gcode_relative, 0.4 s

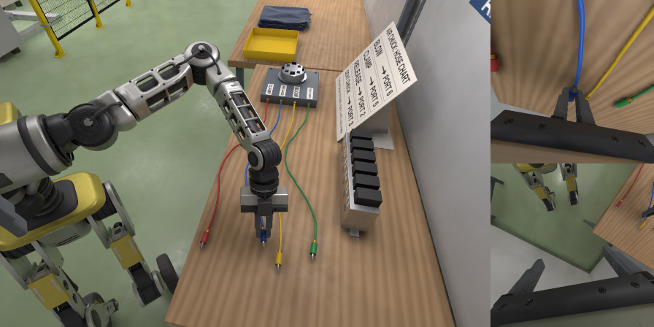R 335 65 391, 0 0 -100, 0 100 0, 110. L 355 473 42, 36 -22 -91, 52 86 0, 14. Base. Camera 605 272 665, -57 34 -75, 53 85 -1

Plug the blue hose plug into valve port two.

T2 G91 G1 X-40.3 Y95.5 Z15.5 A0.4 B0.5 C26.3 S0.2
